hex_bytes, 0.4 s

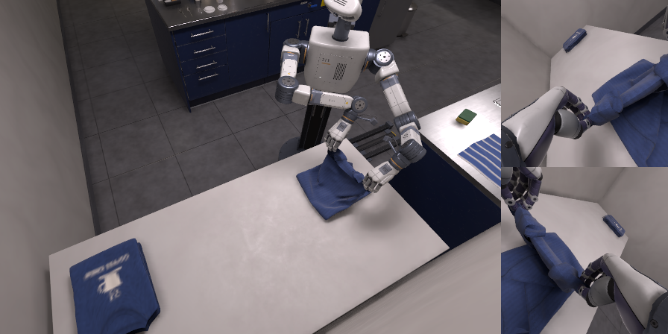R 406 999 836, -3 100 -4, -69 -5 -73, 1, tips 16 43 122, 21 59 125, 5 59 124, -12 56 122, -28 58 109. L 513 999 628, -5 100 -3, 91 6 42, 0, tips 16 -42 123, 21 -56 125, 4 -55 125, -13 -50 122, -28 -53 109. Base. Camera 1183, 0 81 59, 100 0 0

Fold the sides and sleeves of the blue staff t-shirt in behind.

811718928778801800FFF80080080080080080080080080080080080080080080085A8EE91D87680980DFFF800800800800800800800800800800800800800800800800800800
